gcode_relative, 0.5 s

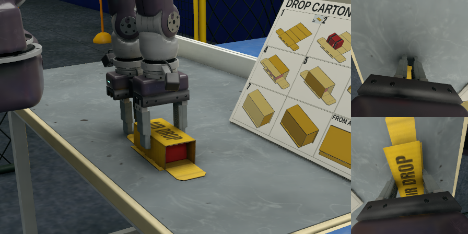R 387 -19 34, 0 0 -100, -100 3 0, 63. L 391 128 12, 0 2 -100, 100 -4 0, 16. Base. Camera -74 -965 416, 44 84 -31, 88 -47 -3

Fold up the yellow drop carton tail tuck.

T1 G91 G1 X0.0 Y0.0 Z0.0 A0.0 B0.0 C0.0 S59.7
T2 G91 G1 X0.9 Y-3.7 Z1.0 A0.0 B0.0 C0.0 S16.5
